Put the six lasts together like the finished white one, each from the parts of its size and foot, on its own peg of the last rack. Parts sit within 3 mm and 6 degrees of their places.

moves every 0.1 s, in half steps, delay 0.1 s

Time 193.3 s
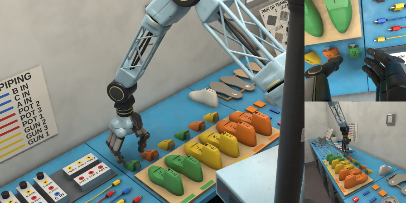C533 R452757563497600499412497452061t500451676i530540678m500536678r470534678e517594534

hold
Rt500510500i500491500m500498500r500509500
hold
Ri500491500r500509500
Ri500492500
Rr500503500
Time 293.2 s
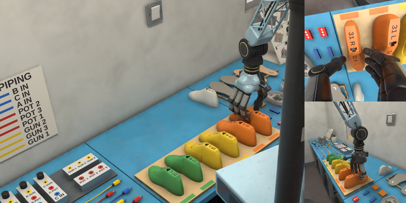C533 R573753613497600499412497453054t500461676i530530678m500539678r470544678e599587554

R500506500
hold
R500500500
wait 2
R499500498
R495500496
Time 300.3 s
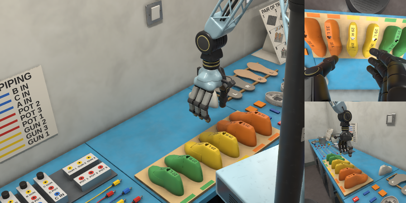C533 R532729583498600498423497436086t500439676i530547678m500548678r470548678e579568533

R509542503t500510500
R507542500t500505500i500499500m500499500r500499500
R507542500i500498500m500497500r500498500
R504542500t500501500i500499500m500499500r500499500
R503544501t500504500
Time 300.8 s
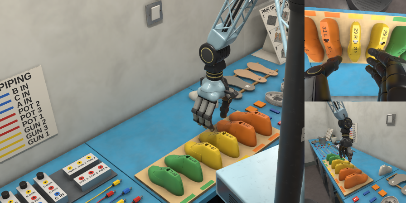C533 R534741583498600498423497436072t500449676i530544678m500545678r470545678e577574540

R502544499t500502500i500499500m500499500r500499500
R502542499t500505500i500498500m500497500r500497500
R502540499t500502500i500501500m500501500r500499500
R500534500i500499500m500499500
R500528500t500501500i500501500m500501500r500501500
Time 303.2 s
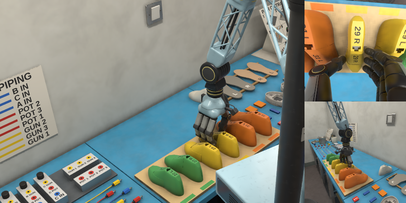C533 R534757583498600498423497436051t500462676i530535678m500536678r470535678e571583550

Rt500505499i500497499m500497499r500498499
Rt500505499
Rt500505499r500497500
Ri500498500m500498500
hold
Rm500497500
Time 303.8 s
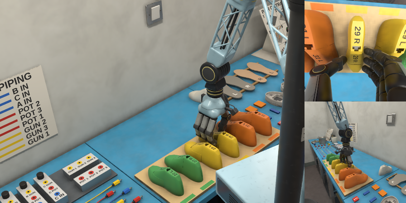C533 R534758583498600498423497436047t500464676i530532677m500534678r470532678e571583550

Rt500502500m500498500
Rt500501500
Ri500500501m500499500
Rt500500499i500501500m500501500
Rt500499500r500501500
Ri500501500m500502500r500502500
Rt500498500i500502500
Rt500496500i500504500m500504500r500504500
Rt500492500i500508500m500507500r500508500
Ri500508500r500508500
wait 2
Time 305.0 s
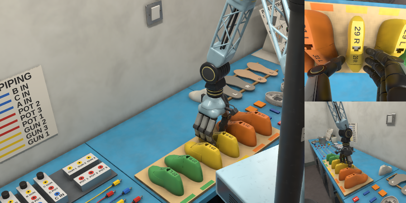C533 R534758583498600498423497436060t500458676i530539678m500541678r470539678e571583550

Rr500502500
hold
Ri500501500
hold
R501496502
R501490502
R502482499
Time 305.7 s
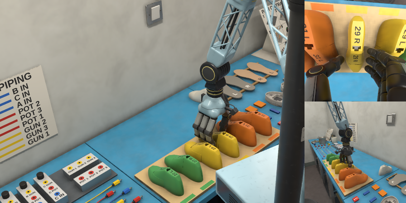C533 R534757583498600498423497436064t500455676i530542678m500542678r470542678e571583550

R501476497
R499468498
R498460501
R502452503
R509450506
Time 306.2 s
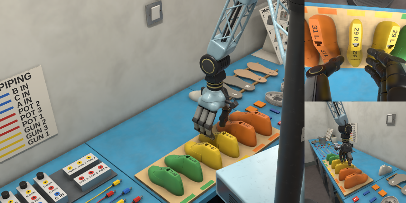C533 R534749583498600498423497436064t500455676i530542678m500542678r470542678e574579546

R518460517
R531474530
R538488537
R541496538
R540500536
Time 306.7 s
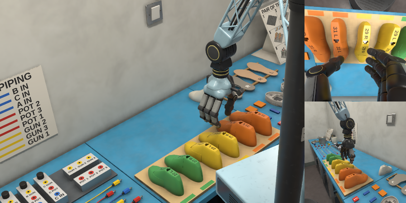C533 R542741590498600498423497436064t500455676i530542678m500542678r470542678e582574542

R540504536
R539512534
R535520532
R523536521
R513548508
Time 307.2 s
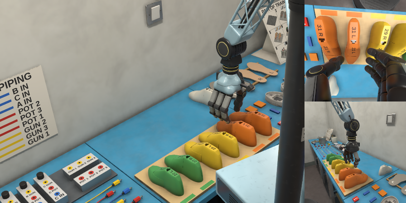C533 R552744599498600498423497436064t500455676i530542678m500542678r470542678e590578546

R504550502
R503544501
R500536500
R500528500
R499520498
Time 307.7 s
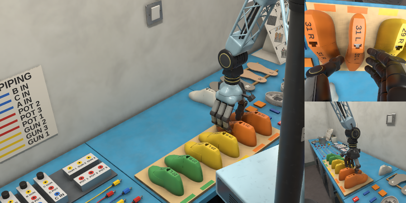C533 R553756600498600498423497436064t500455676i530542678m500542678r470542678e588586554

R500512500
hold
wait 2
Rt500503500i500497500m500497500r500497500
R499500498t500505500i500495500m500495500r500495500
hold
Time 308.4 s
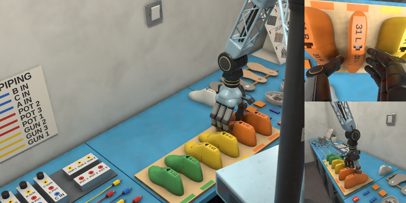C533 R552758600498600498423497436062t500456676i530541678m500541678r470541678e587588555

Rt500505500i500496500m500496500r500496500
Rt500502500i500499500m500498500r500499500
Rt500505500i500498500m500497500r500498500
Rt500505499
Rt500506499i500497500m500497499r500497500
Rt500506499i500497500m500496499r500497500
hold
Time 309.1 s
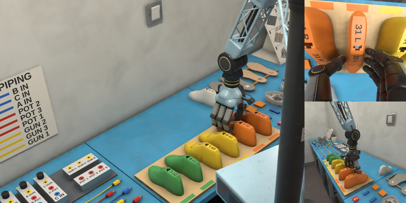C533 R552758599498600498423497436052t500462675i530536678m500537678r470536678e587588555

Rt500504500
Rt500503500m500497500
Rt500502500i500499500
Rt500501500m500498500r500501500
Ri500499500
Rt500501500i500500499
Ri500501500r500501500
Rt500501500
hold
Rt500501500m500499500
Rt500501500i500499500m500499500
Rt500499500i500500499m500501500
Ri500501500r500501500
Rt500498500i500502500m500502500r500502500
Rt500498500i500502500m500502500
Rt500494500i500505500m500505500r500506500
Ri500505500r500506500
Rt500496500m500503500
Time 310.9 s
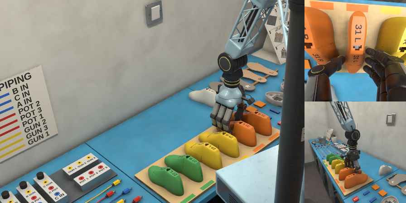C533 R552758599498600498423497436059t500458676i530539678m500541678r470539678e587588555

hold
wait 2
R500498500
R500494500
R502486499
R502478499
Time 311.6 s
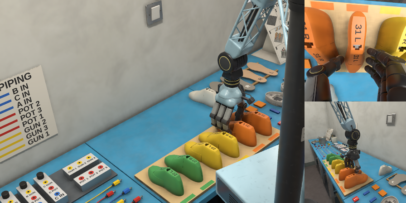C533 R552757599498600498423497436063t500456676i530542678m500542678r470542678e587587555

R500468500
R498460501
R501454502
R504448500
R512452507
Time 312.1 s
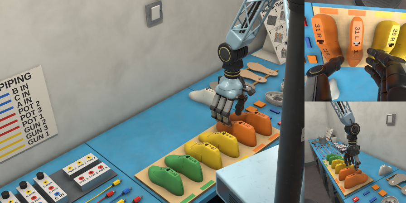C533 R553747599498600498423497436063t500456676i530542678m500542678r470542678e589582550

R525464520
R535478532
R540490536
R544498536
R543502537
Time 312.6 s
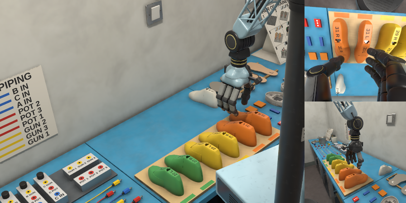C533 R561740606498600498423497436063t500456676i530542678m500542678r470542678e596579546

R541508533
R537516531
R529530526
R515544516
R506552506
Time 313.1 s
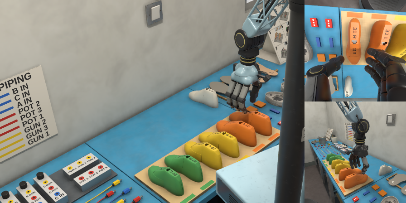C533 R570745614498600498423497436063t500456676i530542678m500542678r470542678e603584550

R500548500
R500540500
R500534500
R500526500
R499516498
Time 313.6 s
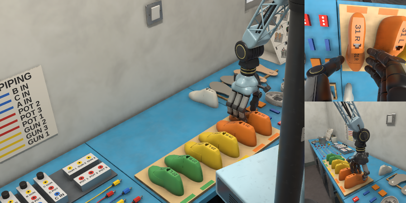C533 R570756615498600498423497436063t500456676i530542678m500542678r470542678e602591557

R499508498
hold
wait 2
Rt500504500i500497500m500496500r500497500
Rt500505500i500496500m500495500r500495500
Rt500505500i500496500m500495500
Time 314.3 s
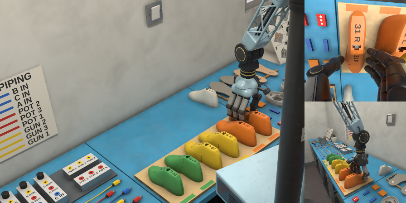C533 R570758614498600498423497436061t500457676i530541678m500541678r470541678e601593558

Rt500501499i500500501m500499499r500499500
Rt500504499i500498500m500497499r500498500
Rt500505499i500498500
Rt500506500i500497500m500497500r500497500
Ri500498500
Ri500498500m500497500
Rt500504500i500497500m500496500r500498500
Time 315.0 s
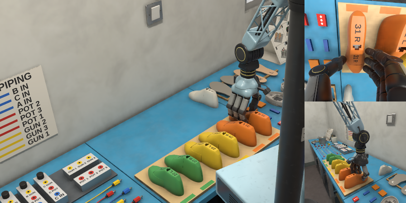C533 R570758614498600498423497436051t500462676i530536678m500537678r470536678e601593558

Rt500504499i500498500
Rt500503500m500497500r500499500
Rt500502500
Rt500501500i500501500r500501500
Rm500498500
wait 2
Rt500501500m500499500
Rt500501500m500499500
Rt500499500m500501500
Ri500501500r500501500
Rt500498500i500502500m500502500r500502500
Rt500498500m500502500
Rt500494500i500505500m500505500r500506500
Rt500493500i500506500m500505500r500506500
Rt500495500i500505500
Rm500501500
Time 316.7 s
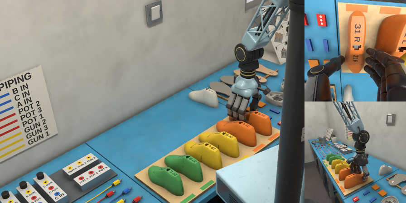C533 R570758614498600498423497436062t500456676i530541678m500542678r470541678e601593558

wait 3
Rt500500499
R500496500
R502492499
R502484499
R499476498
R497466499t500500501
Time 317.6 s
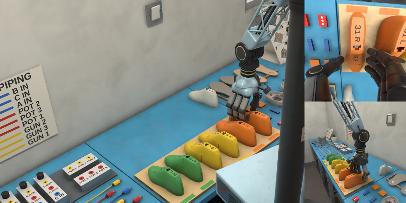C533 R571756614498600498423497436064t500455675i530542678m500542678r470542678e601591557

R500456500
R501446502
R503438501
R500432500
R498428497
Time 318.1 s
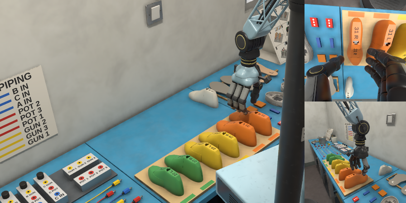C533 R570744614498600498423497436064t500455676i530542678m500542678r470542678e603584550

R496442498
R496470498
hold
hold
hold
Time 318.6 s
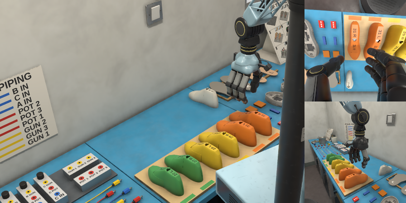C533 R570732614498600498423497436064t500455676i530542678m500542678r470542678e603578543

R490472495t500497500i500504500m500503500r500504500
R477444486t500494500i500507500m500507500r500507500
R463438476t500490500i500510500m500510500r500510500
R455450467t500488500i500511500m500512500r500511500
R447464463t500487500i500512500m500512500r500512500
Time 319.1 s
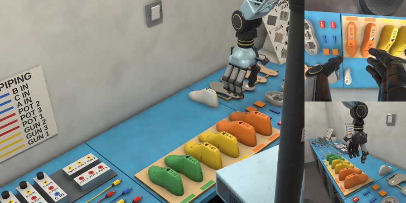C533 R565723611498600499423497436074t500451676i530548678m500548678r470548678e601573538

R441470460t500487500i500512500m500512500r500512500
R438476457t500487500i500512500m500512500r500512500
R439478458t500487500i500512500m500512500r500512500
R441478457t500487500i500512500m500512500r500512500
R441476457t500488500i500512500m500512500r500512500
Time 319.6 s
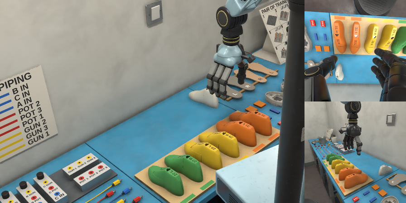C533 R550715600498600498423497436109t500433677i530566678m500566679r470565678e593566529

R439476458t500489500i500512500m500512500r500512500
R439476458t500489500i500511500m500511500r500511500
R441478460t500490500i500511500m500510500r500511500
R444478462t500489500i500510500m500510500r500510500
R452482467
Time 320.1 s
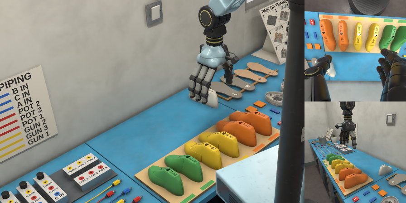C533 R534709589498600499423498436144t500416677i530584678m500584679r470584678e586561522

R459484470t500494499m500503499
R466486477
R475490483
R483494489m500501500
R488496493
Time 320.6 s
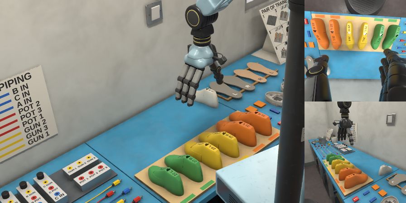C533 R523705582498600498423497436152t500408676i530591678m500590678r470591678e582559518

hold
hold
hold
hold
hold
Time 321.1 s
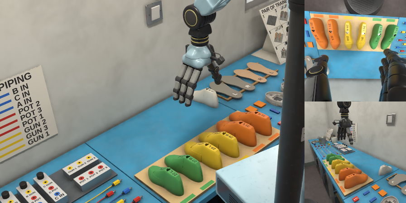C533 R522704581498600498423497436152t500407676i530591678m500591678r470590678e581559517

hold
hold
hold
hold
hold
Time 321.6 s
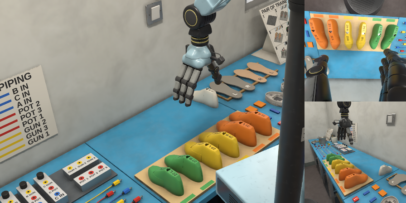C533 R522704581498600498423497436152t500407676i530591678m500591678r470590678e581559518

hold
hold
hold
hold
hold
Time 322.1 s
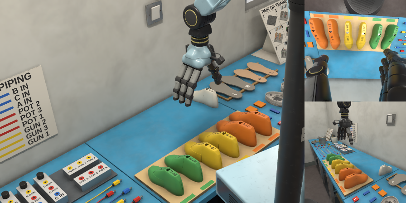C533 R522704581498600498423497436152t500407676i530591678m500591678r470590678e581559518

done
